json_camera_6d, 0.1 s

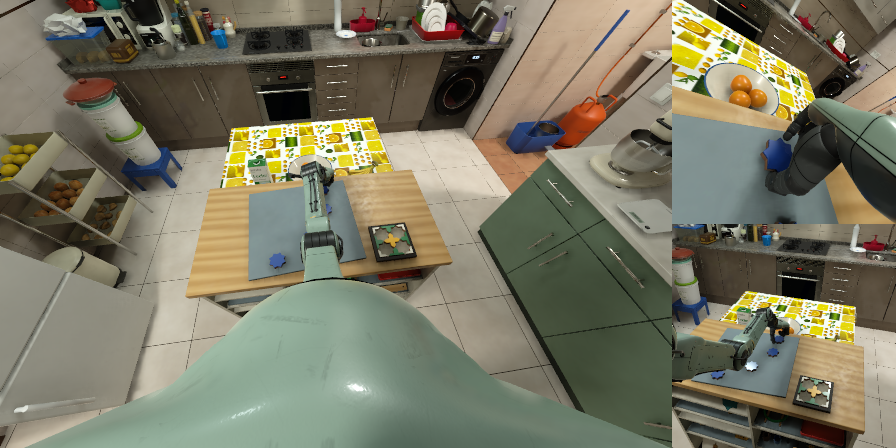R -67 -170 1078, 0 53 85, 31 -81 50, 43, tips 20 14 148, 20 98 150, 8 52 89, -13 49 79. Camera 847, 0 -54 -84
{"arm": {"position": [-0.067, -0.170, 1.078], "rotation": [-0.951, -0.260, 0.165, 0.308, -0.807, 0.503], "gripper": 0.043, "thumb": [0.020, 0.014, 0.148], "index": [0.020, 0.098, 0.150], "middle": [0.008, 0.052, 0.089], "ring": [-0.013, 0.049, 0.079]}}

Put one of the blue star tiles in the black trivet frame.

{"arm": {"position": [-0.067, -0.170, 1.079], "rotation": [-0.951, -0.262, 0.166, 0.310, -0.807, 0.503], "gripper": 0.041, "thumb": [0.020, 0.017, 0.148], "index": [0.020, 0.097, 0.150], "middle": [0.008, 0.052, 0.089], "ring": [-0.013, 0.048, 0.079]}}
